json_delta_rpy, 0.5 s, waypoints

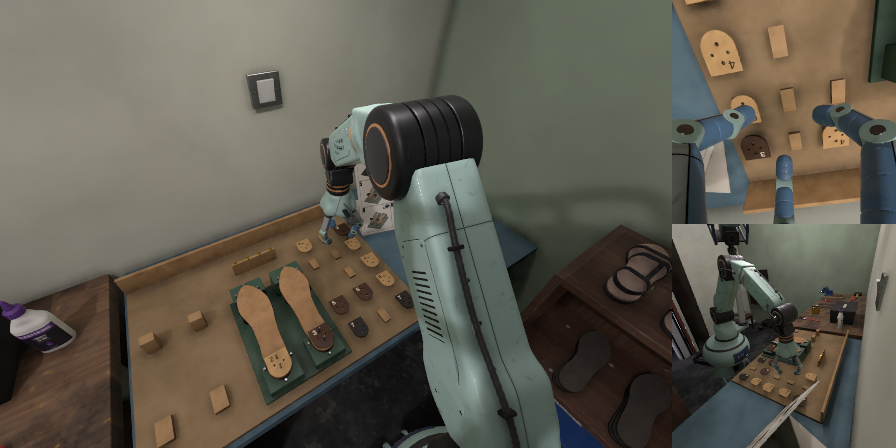R 534 -136 109, -1 1 -100, 64 77 0, 61, tips 0 -39 146, 33 19 146, -33 19 146. Base. Camera 44 167 676, 63 -38 -68, -52 -86 0

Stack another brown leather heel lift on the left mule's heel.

{"arm": {"position": {"x": 80.9, "y": -63.1, "z": -49.7}, "rotation": {"roll": -0.2, "pitch": -0.2, "yaw": -4.0}, "thumb": {"thumb_x": 0.0, "thumb_y": -0.1, "thumb_z": 0.0}, "index": {"index_x": 0.1, "index_y": -0.2, "index_z": 0.0}, "middle": {"middle_x": -0.5, "middle_y": 0.0, "middle_z": -0.1}}, "base": {"forward": -0.1, "left": 0.0, "turn_left": 0.0}}
